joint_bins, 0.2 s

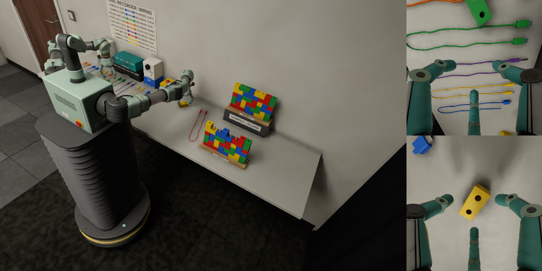R joints 82 14 -95 39 -109 85 -55, 688 -148 54, 10 14 -99, -57 -81 -17, 79, tips 0 -47 147, 41 24 147, -41 24 147. L joints 90 61 -94 91 -124 102 24, 515 416 131, 5 1 -100, 90 44 5, 69, tips 0 42 147, 37 -21 147, -37 -21 147. Torso joints 413. Base. Camera -502 -941 1069, 65 32 -69, 52 -85 10

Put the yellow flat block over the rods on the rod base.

128 128 128 128 128 128 128 142 128 128 128 128 128 128 128 128 128 122 129 128 95 134 120 101 124 128 128 128 128 128 128 128 128 128 128 128 128 128
